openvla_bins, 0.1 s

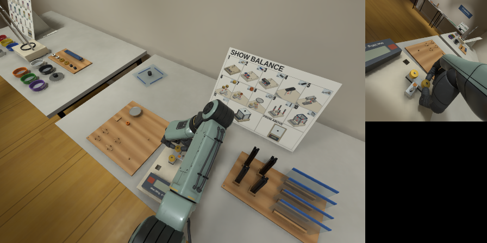R -17 106 685, 3 61 79, -94 -25 22, 8, tips 21 36 129, 24 74 131, 8 53 86, -13 49 77. Base. Camera 661, -3 -61 -79

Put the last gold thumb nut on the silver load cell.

128 128 128 128 128 128 26 128 127 128 128 130 128 128 128 128 128 128 128 128 128 128
